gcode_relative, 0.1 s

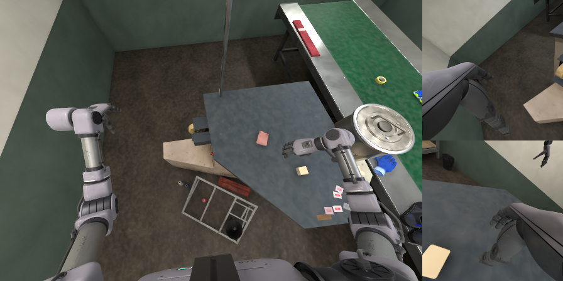R 376 -470 1090, -1 -6 -100, 8 99 -6, 69, tips 15 5 125, 24 88 126, 5 89 126, -15 89 122, -36 87 110. L 592 425 1236, 0 0 -100, -100 0 0, 96, tips 15 12 123, 26 -105 124, 5 -106 125, -16 -106 122, -40 -102 103. Base. Camera 216 -5 1834, 36 -3 -93, -9 -100 0

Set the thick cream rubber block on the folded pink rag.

T1 G91 G1 X-16.3 Y-15.6 Z0.1 A0.8 B-0.2 C2.1 S69.7
T1 M100 (index) -0.1 1.0 0.0
